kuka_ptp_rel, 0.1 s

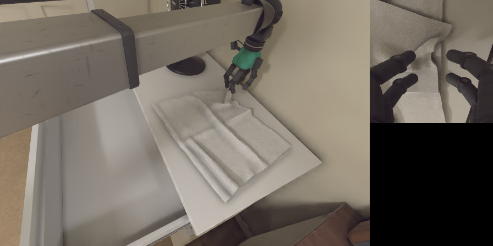R joints 72 312 314 0 -89 13, 384 -1057 239, 0 -1 -100, 7 -100 1, 40, tips 19 -28 146, 18 28 146, -18 28 146, -18 -28 147. Torso joints 846. Camera 13 -608 602, 55 -37 -75, -43 -89 12

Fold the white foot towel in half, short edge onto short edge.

PTP_REL {A1 -0.78, A2 0.7, A3 0.7, A4 -0.05, A5 0.00, A6 0.78}
GRIP(46.8)
SET_thumb({thumb_x 0.0, thumb_y -5.3, thumb_z 0.0})
SET_index({index_x 0.0, index_y 4.6, index_z 0.2})
SET_middle({middle_x 0.0, middle_y 4.9, middle_z 0.1})
SET_ring({ring_x 0.0, ring_y -5.4, ring_z 0.1})
